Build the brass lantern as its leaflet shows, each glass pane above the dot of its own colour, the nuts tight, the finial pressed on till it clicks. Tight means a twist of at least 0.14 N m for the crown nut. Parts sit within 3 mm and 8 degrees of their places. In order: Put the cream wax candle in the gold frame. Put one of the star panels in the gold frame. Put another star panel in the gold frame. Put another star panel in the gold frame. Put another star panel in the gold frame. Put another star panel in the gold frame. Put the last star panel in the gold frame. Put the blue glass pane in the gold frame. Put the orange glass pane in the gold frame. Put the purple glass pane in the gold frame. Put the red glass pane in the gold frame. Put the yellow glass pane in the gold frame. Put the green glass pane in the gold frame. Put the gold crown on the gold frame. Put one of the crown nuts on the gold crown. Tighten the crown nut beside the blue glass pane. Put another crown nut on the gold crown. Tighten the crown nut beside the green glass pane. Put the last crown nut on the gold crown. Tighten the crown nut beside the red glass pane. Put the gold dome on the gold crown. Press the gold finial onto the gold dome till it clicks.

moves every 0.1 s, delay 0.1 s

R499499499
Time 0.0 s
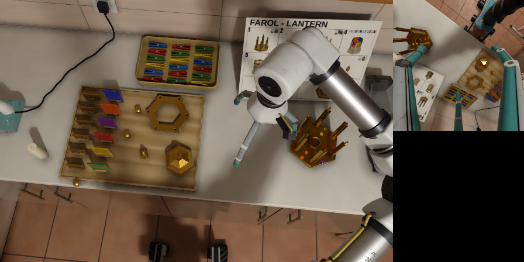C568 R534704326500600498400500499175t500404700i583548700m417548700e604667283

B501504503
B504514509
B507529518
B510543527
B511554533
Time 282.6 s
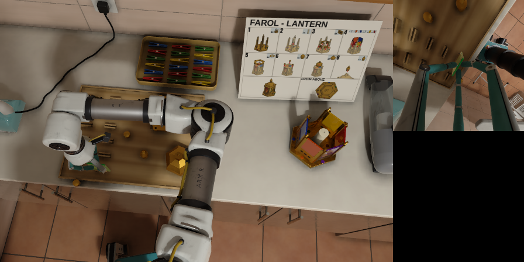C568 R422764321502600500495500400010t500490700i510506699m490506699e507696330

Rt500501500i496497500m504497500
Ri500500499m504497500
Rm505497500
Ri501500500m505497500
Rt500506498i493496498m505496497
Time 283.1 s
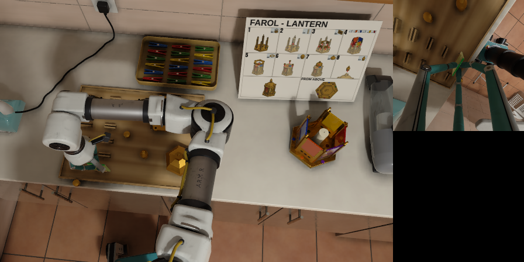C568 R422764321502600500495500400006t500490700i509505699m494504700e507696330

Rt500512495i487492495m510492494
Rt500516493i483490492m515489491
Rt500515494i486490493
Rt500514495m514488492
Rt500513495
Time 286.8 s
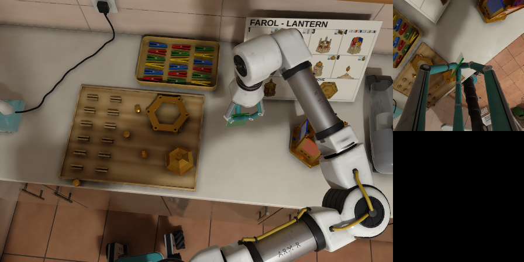C568 R537721348501600500522500402000t500491699i505503698m496502699e576673275

R568491513500495499500
R567494512500496498500
R567496512501496497500
R566498511501496497500
R566499512501495496500
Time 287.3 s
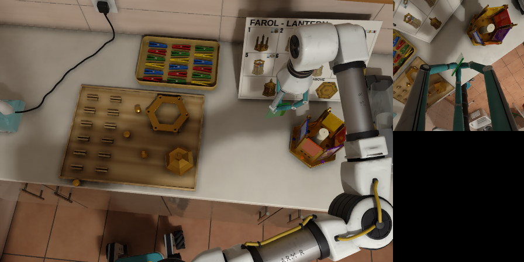C568 R566719355502600500528499404000t500491699i505502698m496502699e577673271

R565500511501496496500
R563500511501496496500t499515495i491490495m511486493
R556502509501496497500
R546504508501497497500
R531510506
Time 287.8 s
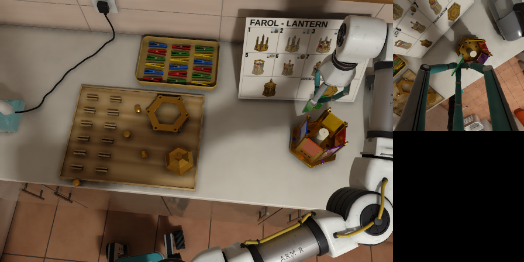C568 R592720360506600501534499406000t500491699i505502698m496502699e576673275

R517517503501499498500
R507521499
R502520498
R499514498501500499500
hold
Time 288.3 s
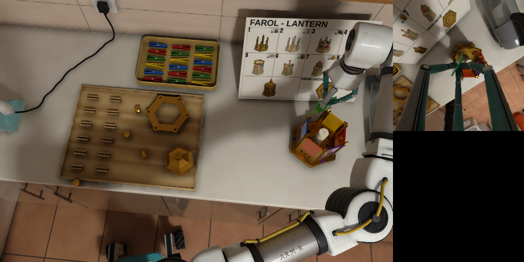C568 R597728362507600501535499406000t500491699i505502698m496502699e576674274

hold
hold
R499499498t499515495i492490496
hold
hold
R499498497502498499500
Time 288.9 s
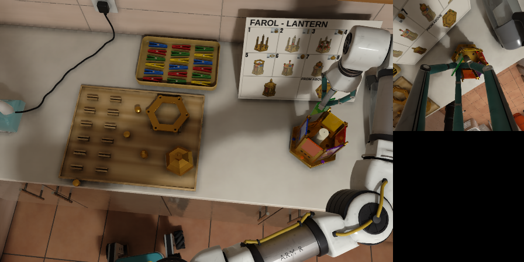C568 R597729362508600502535499406000t500490699i505502698m496501698e576674273

R499498495504497498500
R499499494504497497500
R499500495
Rt499516494m511488494
R498501500
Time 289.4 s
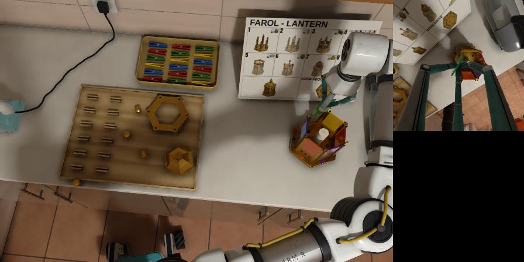C568 R597729361510599506538502407000t500490699i505502698m496501698e578673269

R499501499
R499501498
R499501498t499516494i493489495
hold
R497500498
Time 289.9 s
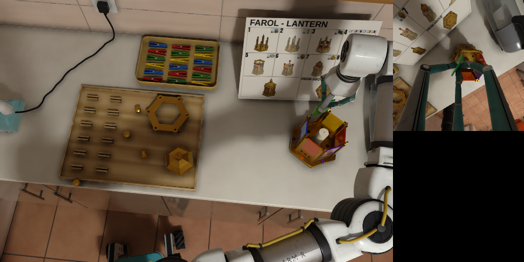C568 R597730361510599506538502407000t500490699i505502698m496501699e578673269

Ri485493493m515492492
R497499498
R498499498
R498500499500500501500t500514495m515491493
R499501499
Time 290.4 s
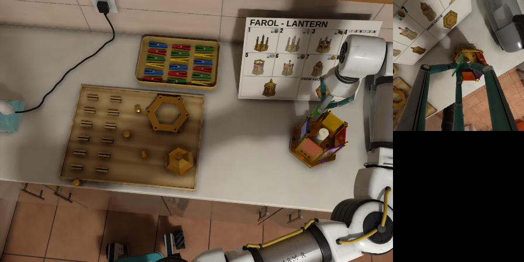C568 R597731361510599506538502407000t500492699i505503698m496503699e578674269

R500503499500500502500
R502504499500500503500
R503504499499500504500
R503504500499500504500
R501505500499500503500
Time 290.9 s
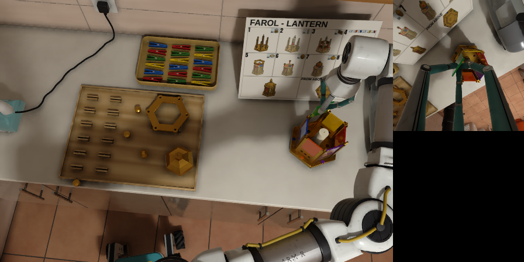C568 R597733361506600505538502407000t500492699i504503698m496503699e578674270

R501505500
R500504499500500501500
R500502498500500501500
hold
hold
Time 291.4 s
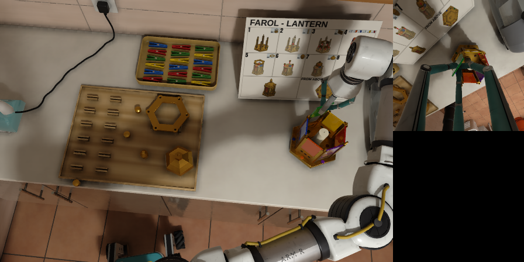C568 R598736361503600504537503407000t500492699i504503698m496503699e577675271

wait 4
R498498498
hold
hold
hold
R498500499499499500500
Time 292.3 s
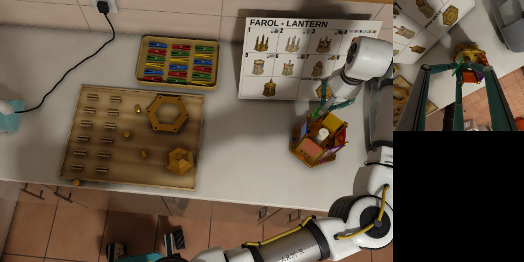C568 R598736361503600504537503407000t500492699i504504698m496503699e577675271

R498503500499499499500
R498506500
R499508499
R499508498
R499509498500500500500
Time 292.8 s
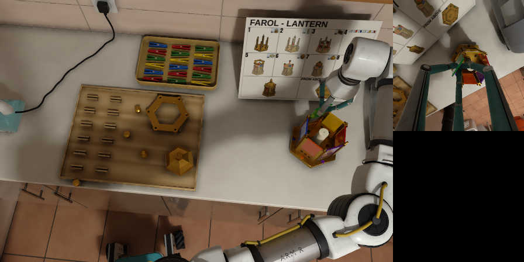C568 R598739361504600503538501408000t500492699i504504698m496503699e577675271

R499510499
R499512499
R499513499
R499513499
R499514498
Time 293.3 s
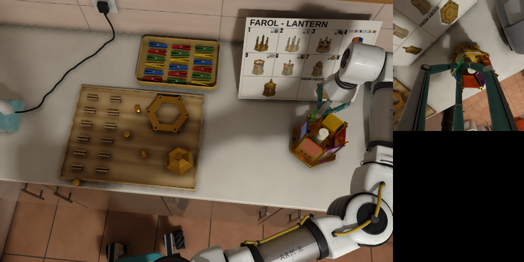C568 R598744362504600503538501408000t500492699i504504698m496503699e577676272

R499514498
R499512498
R499508498
R499507498
R499506498
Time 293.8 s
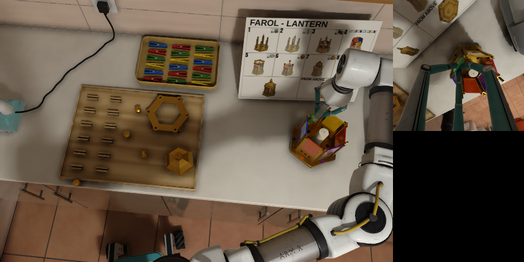C568 R598749362504600503538501408000t500492699i504503698m496503699e577677271

R499505498
R499503498
R499502498
hold
R499500498
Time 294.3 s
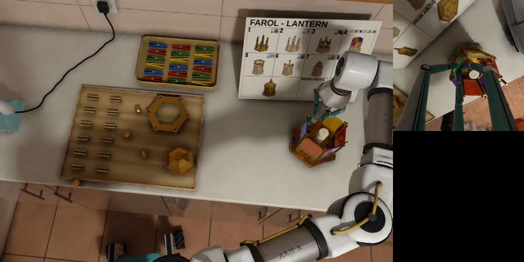C568 R598752362504600503538501408000t500492699i504503698m496503699e577677271

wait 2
Rt500507498i493495497m508495497
Rt500501500i500500501m500500501
Rt500499500i501500500m499500500
Rt500499500i501501500m499501500
R498499499t500498499i502501499m498501499
hold
R498498499
Ri501501500m498501500
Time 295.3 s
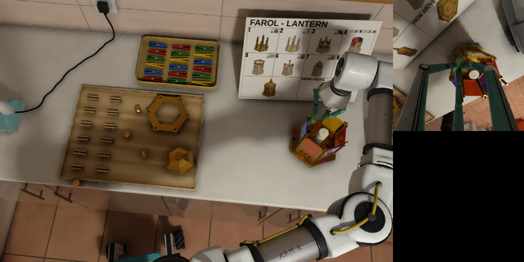C568 R598752361504600503538501408007t500488698i507505698m493505699e577677271

Rt500496501i506503501m494503501
Rm494503501
Ri505502501
Rm497501500
R499497498t500499500
Rm499500500
R499494498
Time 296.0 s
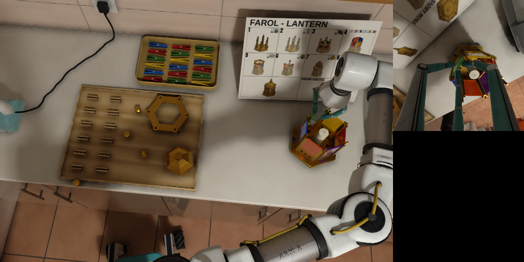C568 R598752361504600503538501408019t500484699i513508699m486508699e577677271

R499489499
R499481499i501500500
R498472499
R498466499
R498464499
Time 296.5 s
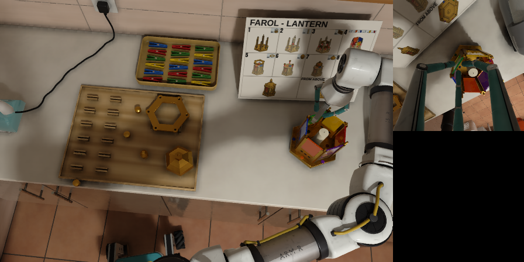C568 R598746362504600503538501408020t500484699i514508699m486508700e577676271

R498468499
R499474499
R499482498
hold
hold
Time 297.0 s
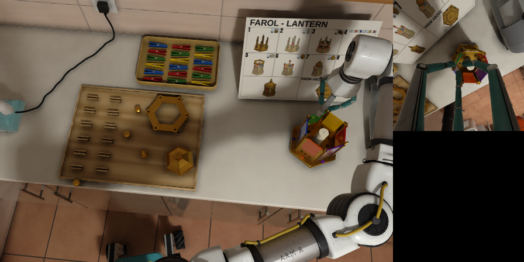C568 R598735362504600503538501408020t500484699i514508699m486508700e577675272

hold
hold
R492498500500499500500t500497500i503502500m497502500
R485498501500498500500i502502500
R472498502499496501500t500492500i507504500m493504500
R462497504499495501500t500498500i502501500m498501500
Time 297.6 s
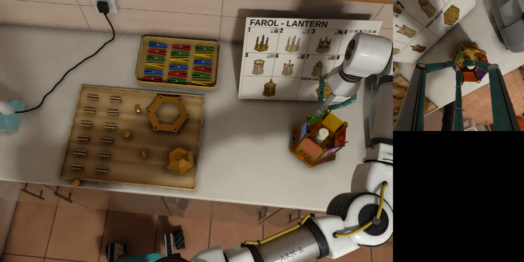C568 R596734362504600503539501408025t500481699i516509699m484509700e577675272

R450496505499493501500t500494500i506503500m495503500
R442496507499492501500t500498500i502501500m498501500
R436495507499491501500t500492500i507504500m493504500
R434496507499491501500t500498500i502501500m498501500
R434500507499491501500t500494500i506503500m494503500
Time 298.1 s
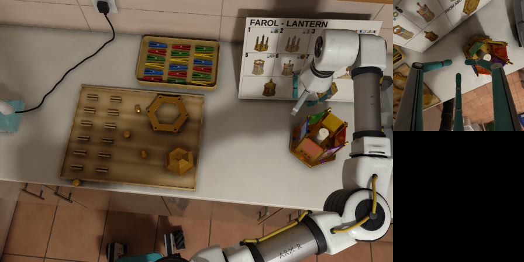C568 R574733365503600502549500413043t500472700i524514700m476514700e575676276

R435505507499491501500t500498500i502501500m498501500e491504521
R436509507499491501500t500492500i506504500m493504500
R436512507500491501500t500498500i502501500m498501500
R436514507500491501500t500494500i506503500m494503500
R436516506500491501500t500498500i502501500m498501500
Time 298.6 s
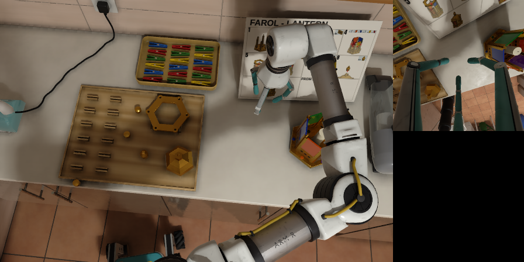C568 R550736368502600501559500419056t500465700i530517700m470517700e572678283

R437516507500491500500t500493500i506504500m494504500
R437516507500491500500t500498500i502501500m498501500
R437515507500491500500t500493500i506504500m494504500
R436516507500491501500t500498500i502501500m498501500
R436516507500491501500t500493500i506504500m494504500
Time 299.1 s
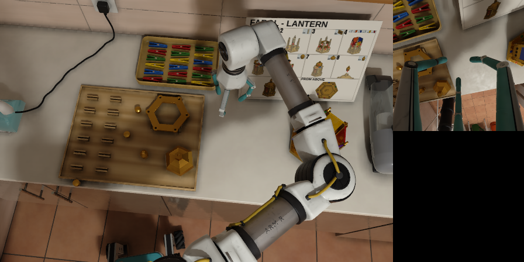C568 R521744371502600501570499429071t500458700i536521700m464521700e562684297

R436517507500491500500t500498500i502501500m498501500
R437519506500491500500t500493500i506504500m494504500e472511530
R438521506501491500500t500490500i510505500m491505500
R440522507501491500500t500485500i514508500m486508500
R443522507501492500500t500483500i515509500m485509500
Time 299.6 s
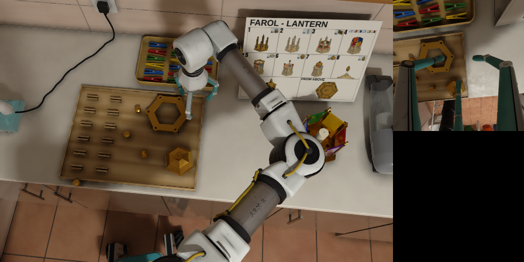C568 R495752375502600501579499438093t500446700i546526700m454526700e549689310

R449523506500493501500t500483500i515509500m485509500
R459523504500494501500t500483500i515509500m485509500
R473521502t500485500i514508500m486508500
R485517500
R494511499
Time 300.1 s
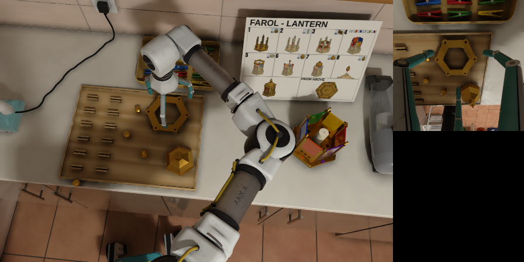C568 R477761377501600501584500445145t500421700i568539700m432539700e539694316

hold
hold
hold
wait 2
R499504498
R499510498500499499500t500504501i495497501m504497501
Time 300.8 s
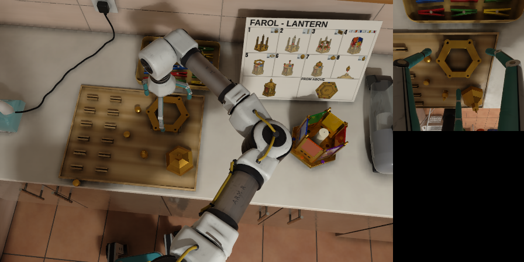C568 R476765377500600501584500446153t500417700i572542700m428542700e539695316

R499519497t500501500i499499500m500500499
R499523497t500502500i497498500m502498500
R499525497t500507500i492495501m508495501
R499523498t500500499i499500500m501499500
R500519498t500505501i494497501m507496501
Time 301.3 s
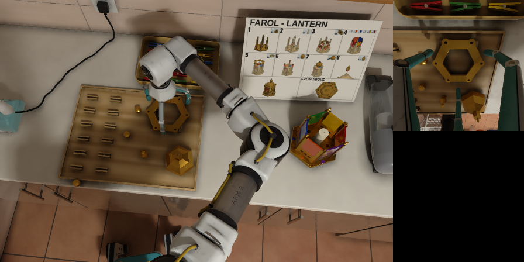C568 R476774377501600501584499446138t500424700i565537701m435537701e538699316

R500515498t500496500i505503499m496503499
R499509499
R499504499t500496499
Ri502501499
hold
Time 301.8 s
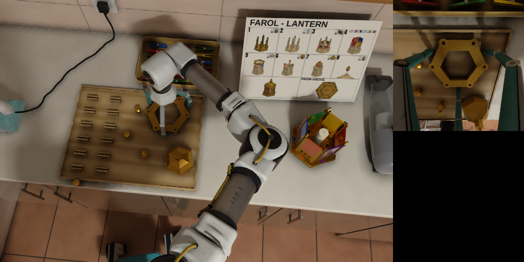C568 R476778377501600501584499446148t500419700i569540699m431540700e538700316

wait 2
Rt500505500i495497500m504498500
Rt500511500i490494500m509495500
Rt500512500i489494500m509494500
Rt500511500i491495500m509494500
Rt500504501i493495501m505497501
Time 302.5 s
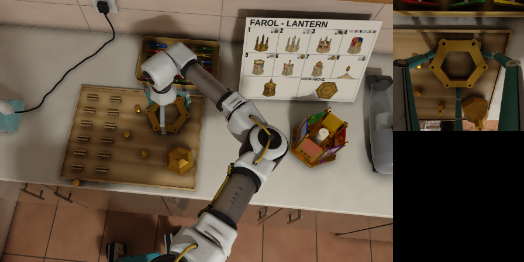C568 R476778377501600501584499446129t500429699i561536699m439535700e538700315

Rt500512501i483488501m516491501
Rt500521501i472482501m527485501
Rt500522500i471482500m527485500
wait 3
Ri472482500
hold
hold
R499494498
R499490499
R499486499
R500484499
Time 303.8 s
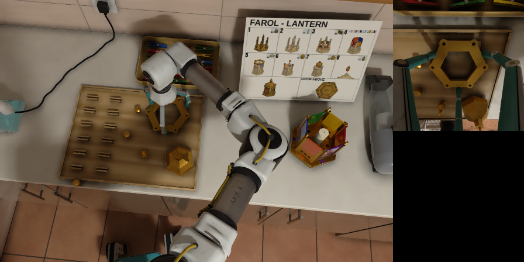C568 R476777377501600501584499446126t500431699i560536699m440535700e538700316

R500484499
R499486499
R499490499
hold
hold
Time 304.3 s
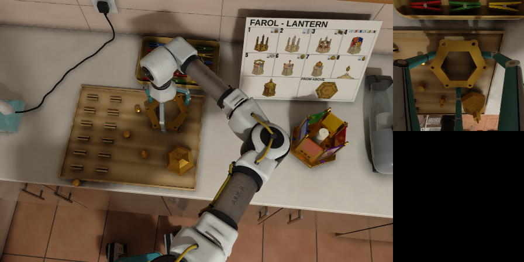C568 R476772377501600501584500446126t500431699i560536699m440535700e538698316

hold
R499494499
R499488499
R499479499
R499472499
R501464498
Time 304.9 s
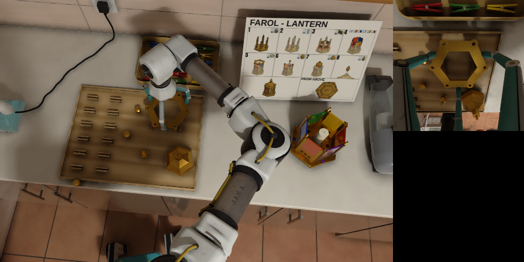C568 R476768377501600501584499446126t500431699i560536699m440535700e539696316

R507460496500501500500
R520462493500503500500
R535467490500506500500
R546472487500507500500
R551474487500507500500
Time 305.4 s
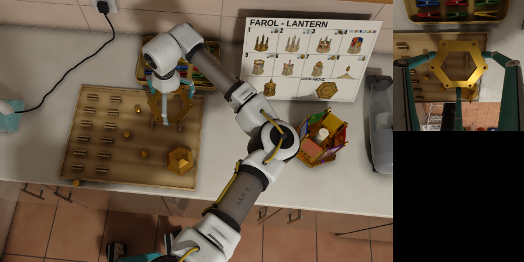C568 R482755375501600501583500444126t500431699i560536699m440535700e543691314

R550475487500507500500
R550476488499508500500i472481500m527485500
R550476488499508500500
R550476488500508500500
R550476487500507499500
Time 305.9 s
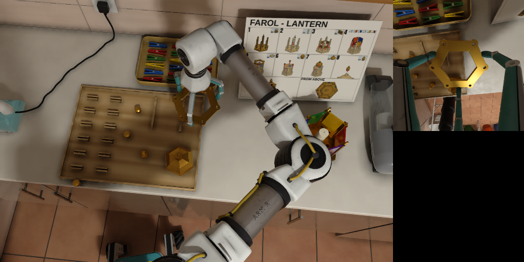C568 R506745370501600501575500434126t500431699i561535699m441535700e559685300

R550477486500507499500
R550479487500508499500
R552483487500508500500
R553488486500508500500
R554491485499508500500
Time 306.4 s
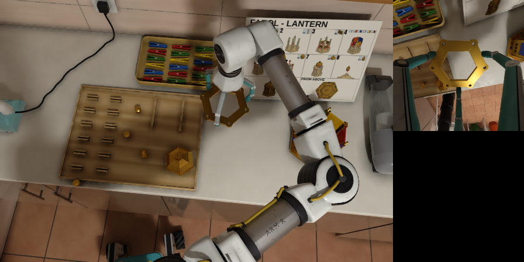C568 R528737366501600501568500426126t500431699i561535699m441535700e569680288

R554493485500508499500
R554494485500508499500
R553494485500508499500
R553493486500508500500
R553494486500508500500
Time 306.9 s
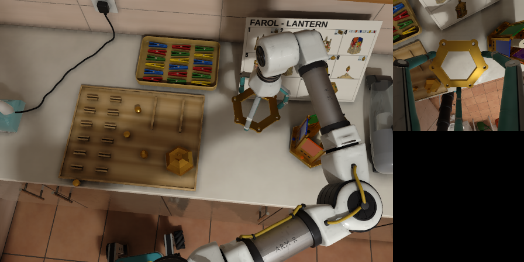C568 R551735360501600501559500419126t500431699i561535699m441535700e576677275

R553494487500508500500
R551495487500508499500
R548496488500508499500
R544497488500507499500
R541498489501506500500
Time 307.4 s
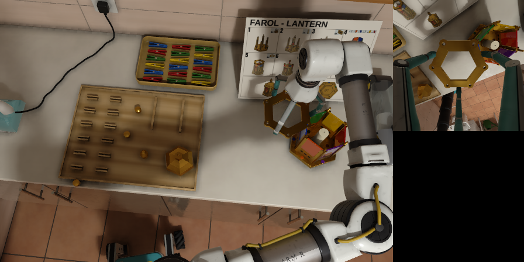C568 R573733355501600500549499413126t500431699i561535699m441535700e579674267

R540499488501506500500
R540499488500506499500
R540499489500506499500
R540499490500506499500
R537500490500506499500
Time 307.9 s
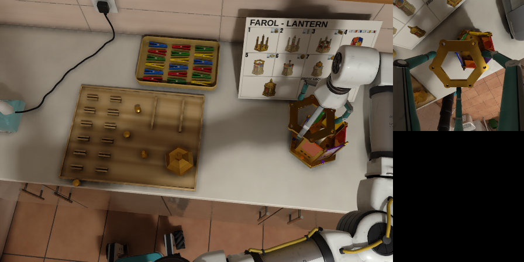C568 R589734352501600500542500409126t500431699i561535699m441535700e580673263

R532502490500505499500
R523507492
R514512495501502500500
R506514497
R502512498
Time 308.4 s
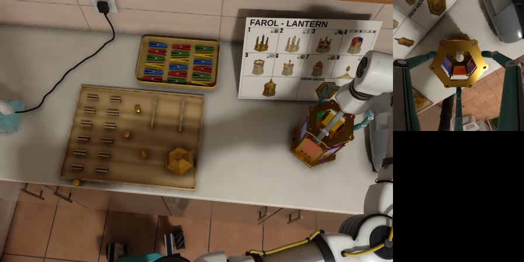C568 R602737349502600500536500407126t500431699i561535699m441535700e580673261

hold
R499502499
Rt500521501i471483500m526484500
hold
hold
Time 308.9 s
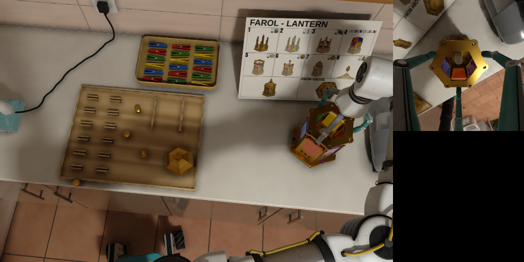C568 R603740349502600501536500407126t500431699i560536699m440535700e580673261

hold
R497498498499500500500
R497499498
hold
R498500498499500500500
R499500498
R499501498
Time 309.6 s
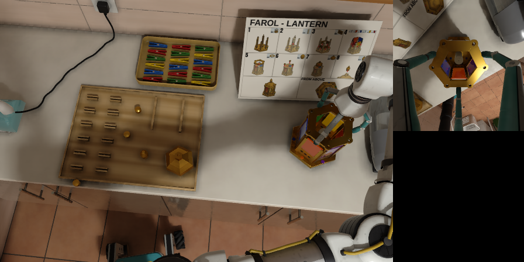C568 R602741349502600499536499407126t500431699i560536699m440535700e580673262

R499501499
R498501499
R498501499
R498501498
R498502498i472481500
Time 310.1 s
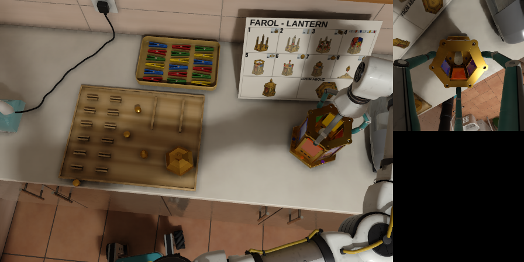C568 R602742349501600499536499407126t500431699i560536699m440535700e580673262

R499502498
R499502499
R499501499
hold
hold
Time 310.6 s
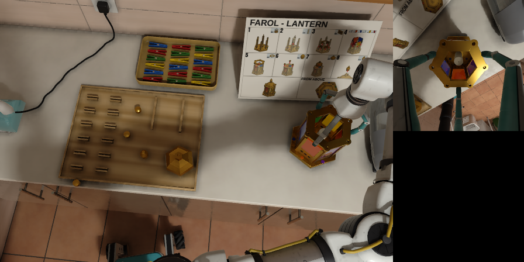C568 R602744349501600499536499407126t500431699i560535699m440535700e580673262

hold
R499499498
R499500498
R499501498
R499501499
R499501499
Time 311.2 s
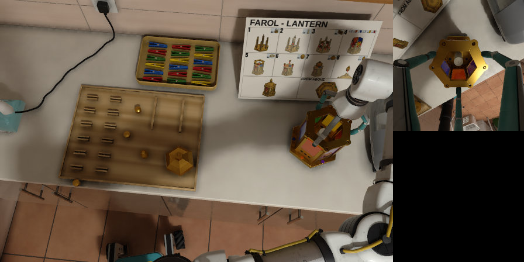C568 R602744349501600499536499407126t500431699i560535699m440535700e580674262

R499501499
R498501499
R498501499
R498501499
R499501498
